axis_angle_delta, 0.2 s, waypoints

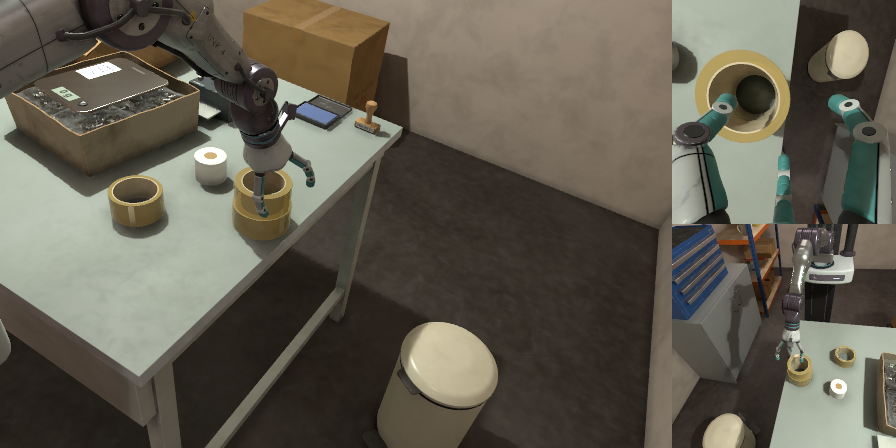R 597 -82 120, 36 -6 -93, -36 -93 -8, 97, tips 0 -57 124, 47 27 124, -47 27 124. Camera -4 -452 641, 71 30 -64, 49 -86 14

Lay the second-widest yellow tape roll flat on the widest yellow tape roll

position: -3.0 0.2 7.0; rotation: 0.88 -0.13 0.46 0.4; gripper: 11.9; thumb: 0.0 -1.1 0.0; index: 1.2 0.7 -0.1; middle: -1.3 0.7 -0.1
